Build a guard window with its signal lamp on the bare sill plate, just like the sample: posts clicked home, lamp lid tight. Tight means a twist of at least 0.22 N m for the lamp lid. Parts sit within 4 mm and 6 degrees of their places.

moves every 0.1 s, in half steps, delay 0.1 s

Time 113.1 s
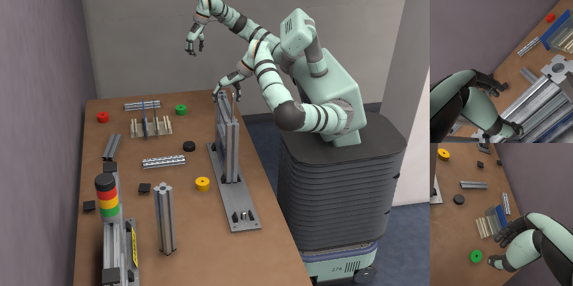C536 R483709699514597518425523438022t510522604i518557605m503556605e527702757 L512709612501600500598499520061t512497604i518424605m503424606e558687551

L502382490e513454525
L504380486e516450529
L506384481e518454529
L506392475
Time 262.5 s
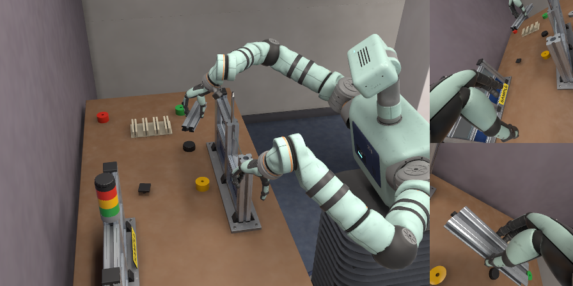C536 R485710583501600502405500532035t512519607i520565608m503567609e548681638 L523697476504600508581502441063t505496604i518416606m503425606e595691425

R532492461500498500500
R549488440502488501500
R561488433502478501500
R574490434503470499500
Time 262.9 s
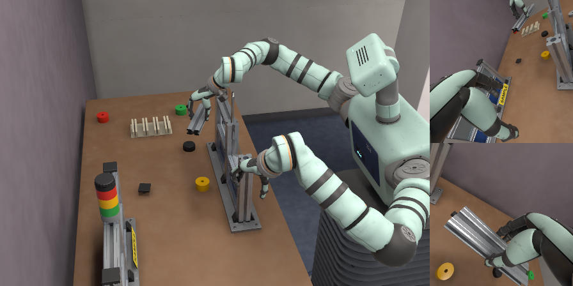C536 R492709574500600503403499526035t512519607i520565608m503567609e547678634 L523697476504600508581502441063t505496604i518416606m503425606e596691425

R585490438503464499500
R589494455501466498500
R583500474501470498500
R571502496501474498500
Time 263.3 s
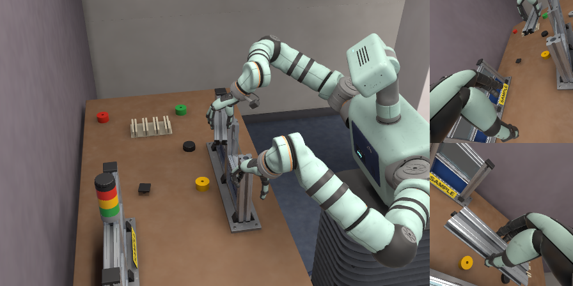C536 R510709563499600505400499501034t512519607i521565608m503567609e549675635 L523697476504600508581502441063t505496604i518416606m503425606e596691425

R559506510501480498500
R538514514501486498500
R516516509
R505510504501498498500
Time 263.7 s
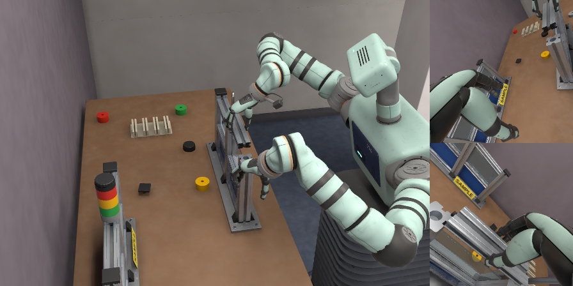C536 R521711564499600505401499488034t512519607i521565608m503567609e551676640 L523697476503600508581502441063t505496604i518416606m503425606e595691425

hold
hold
hold
R503500499502502501500
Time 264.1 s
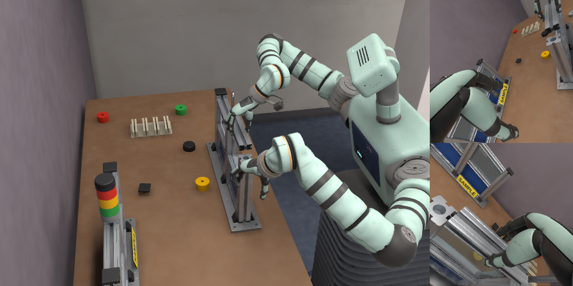C536 R521713564499600506401500487034t512519607i521565608m503567609e551677640 L523697476504600508581502441063t505496604i518416606m503425606e595691425

R501510498506504502500
R501514498507502505500
R503512499
R504508500
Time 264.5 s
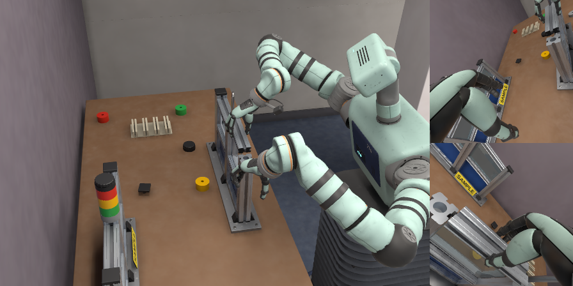C536 R521715564497600509401498489034t512519607i521565608m503567609e550677638 L523697476504600508581502441063t505496604i518416606m503425606e595691425

R503504497
R503504497498502499500
R503506499496502498500
R502508501494500499500
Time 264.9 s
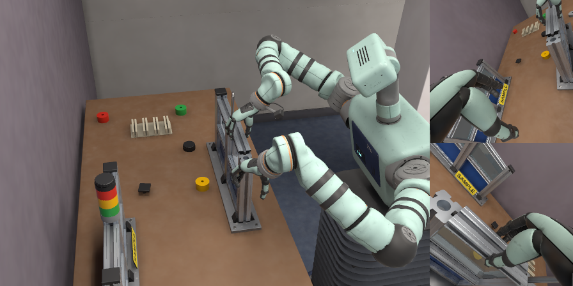C536 R521717563498600509401498490034t512519607i521565608m503567609e549678638 L523697476503600508581502441063t505496604i518416606m503425606e595691425

R503510503494498499500
R503512503494500499500
R501516503492500499500
R501516503
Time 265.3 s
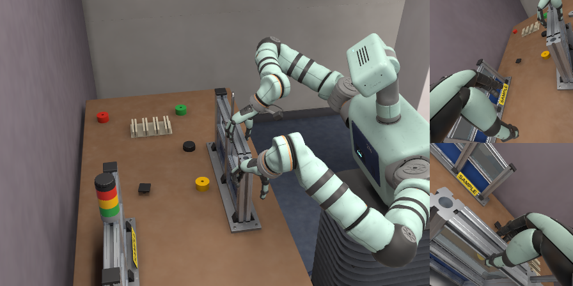C536 R521721563498600503401499490034t511519607i521565608m503567609e549681640 L523697476504600508581502441063t505496604i518416606m503425606e595691425

R503516503498500499500
R504510502
hold
R503500499
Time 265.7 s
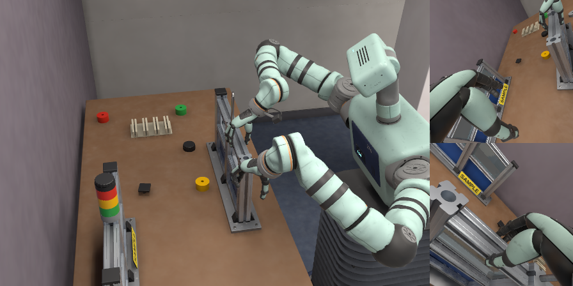C536 R521724564499600502401499489034t511519607i521565608m503567609e549682641 L523697476503600508581502441063t505496604i518416606m503425606e596691425

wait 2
Rt497495499i501510500m500509500
Rt494475496i501516498m500514499
Rt495474495i500518497m500515498
Ri499509498m500509498
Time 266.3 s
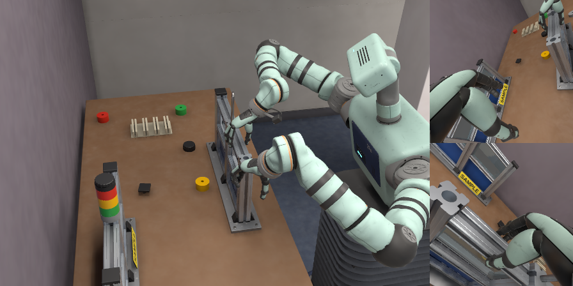C536 R521724563499600502401499489054t508509606i521576608m503576609e549683641 L523697476504600508581502441063t505496604i518416606m503425606e595691425

Rt499494498i498508498m501499498
Rt500503500i498507498m501495498
Rt500507501i499508497m501495498
Rt500507501i499505498m500497499
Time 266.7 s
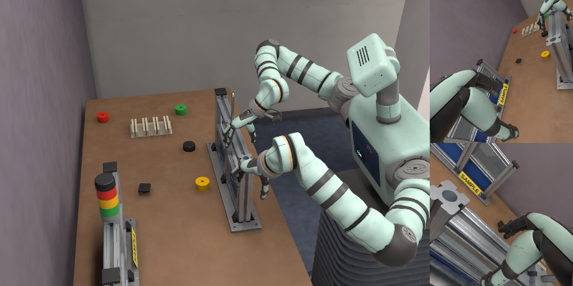C536 R521724563499600502401499489070t506498603i519583606m503577606e549683641 L523697476503600508581502441063t505496604i518416606m503425606e595691425

hold
Ri500504499
Ri500505498
Ri500504499
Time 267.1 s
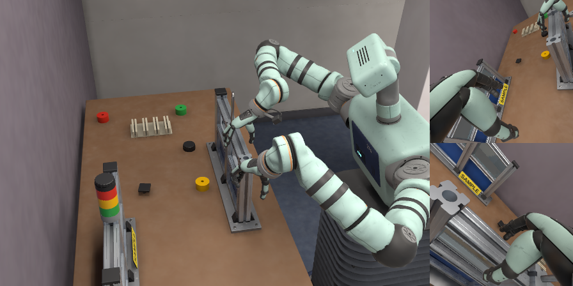C536 R521724563499600502401499489064t506503604i518585606m503575605e549683641 L523697476504600508581502441063t505496604i518416606m503425606e595691425

R504494502i500502499
R504478502
R504458502i500499500
R500440504i500495501
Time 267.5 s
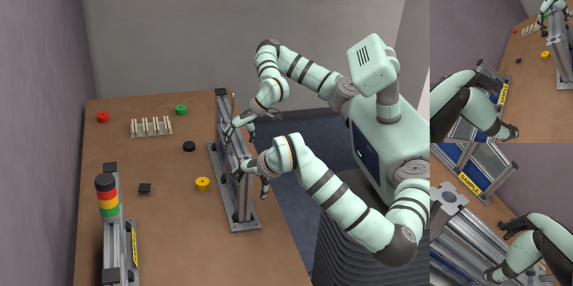C536 R521722564499600502401499489065t506504604i518587605m503575605e550680641 L523697476504600508581502441063t505496604i518416606m503425606e595691425

R496422509500498500500i500494501
R487406521496490498500i500494501
R477394534494482499500i500495500
R470386546492476499500i499495500
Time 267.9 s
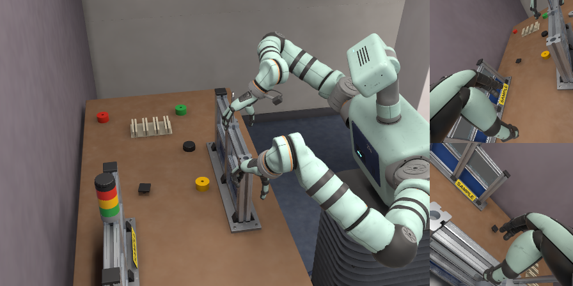C536 R518704566500600500401500484062t506504604i518581606m503575606e555675645 L523697476503600508581502441063t505496604i518416606m503425606e595691425

R464386554493474497500i499495500
R458392554493474495500
R455398550493474497500
R458408547493478497500
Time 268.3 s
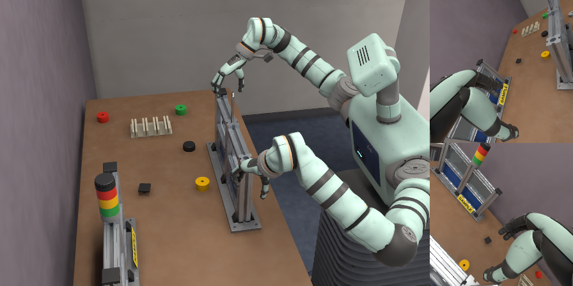C536 R510679577504600494406501465059t506504604i517575606m503575606e557673647 L523697476503600508581502441063t505496604i518416606m503425606e595691425

R464418543494482498500
R473436532496484498500
R481452520498488499500
R492474509500494500500
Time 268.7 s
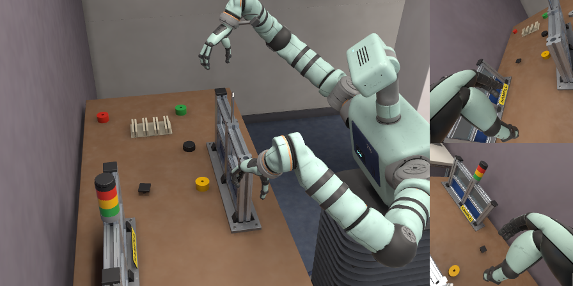C536 R502663586507599490413502452059t506504604i517575606m503575606e556669641 L523697476503600508581502441063t505496604i518416606m503425606e595691425

R499492502
hold
hold
B500500499
B504501491
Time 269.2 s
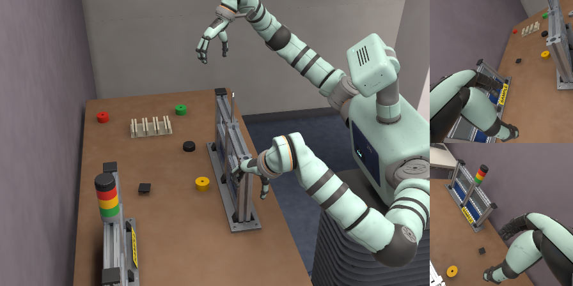C536 R501661586507599491413502450059t506504604i517575606m503575606e556668641 L523697476504600508581502441063t505496604i518416606m503425606e595691425

B510503477
B516504463
B522505450
B527506439
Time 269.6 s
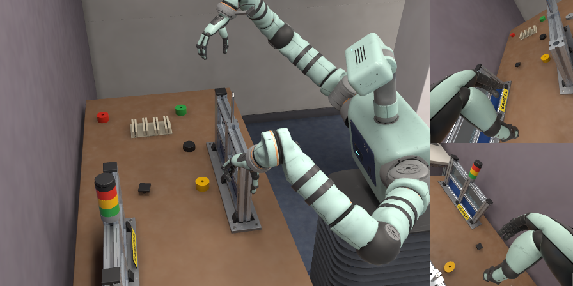C536 R500661596506599490409502458059t506504604i517575606m503575606e559668647 L513697485504600508576502435063t505496604i518416606m503425606e575691429

B529507433
B529507431
R508494501 B528506434
B526506441
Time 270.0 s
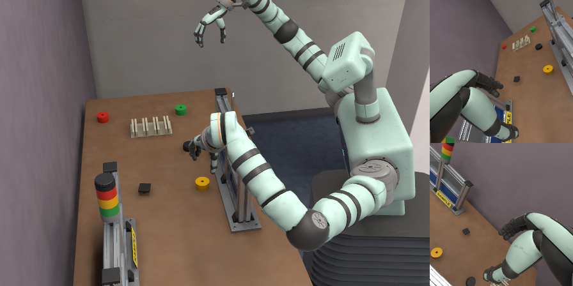C536 R499662621505599489403502477059t506504604i517575606m503575606e569668659 L489698509506600506561502420063t505496604i518416606m503425606e540691442

B521505451
B516503464
B509502479
hold
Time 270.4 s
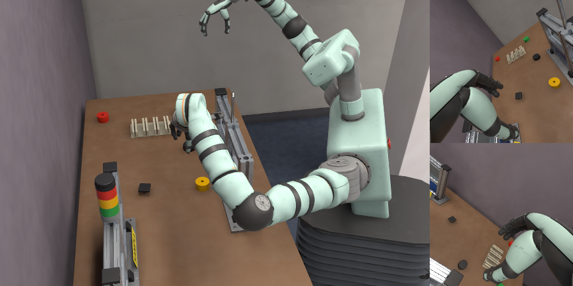C536 R502662638503599488400502490059t506504604i517575606m503575606e575668665 L477697528507600505549501413063t505496604i518416606m503425606e521691452

hold
hold
hold
hold
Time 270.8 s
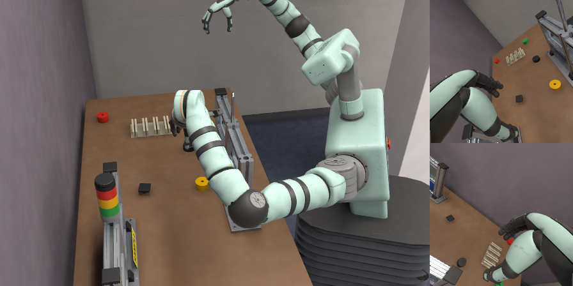C536 R504661638503599489400502491059t506504604i517575606m503575606e575668665 L478697529506600506549502413063t505496604i518416606m503425606e521691452

hold
hold
hold
hold
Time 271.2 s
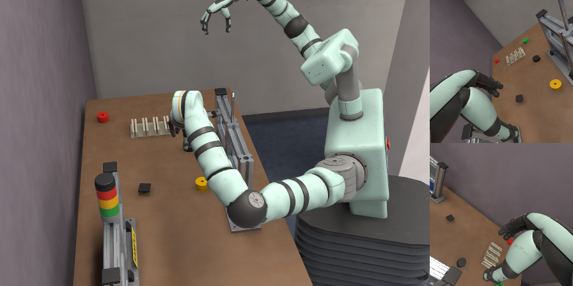C536 R503661638503599489400502491059t506504604i517575606m503575606e575668665 L477697529506600506549502413063t505496604i518416606m503425606e521691452

hold
L492514509502492496500t507502501i499501499m500499500
L480532522502484494500i499507499
L471550533505478493500t507498501i500499500m500500499
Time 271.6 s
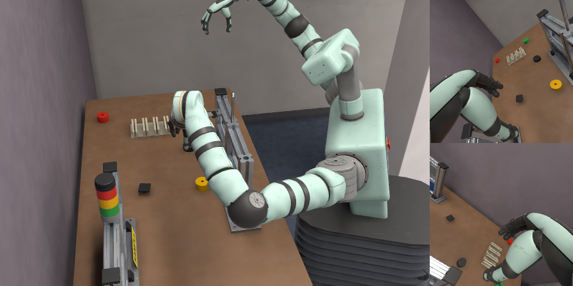C536 R503661638503599489400502491059t506504604i517575606m503575606e575668665 L476700530508599507553501415063t508497604i518418606m503425606e520692453

L466564544507472490500t503488500i500502500m500504499
L458578552509466489500t501500500i500497499m500499500
L452584558511462489500i500502499m500499500
L448590561511460489500t500504500i500502499
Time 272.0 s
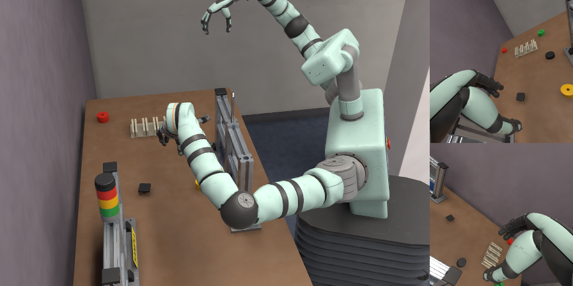C536 R503661638503599489400502491059t506504604i517575606m503575606e575668665 L467716540514598514570500429056t513492605i517421607m503425605e515700460

L449594563513458490500t500504500i500502498
L451596564515458491500t500502500
L455598561516458494500
L454600557516458494500
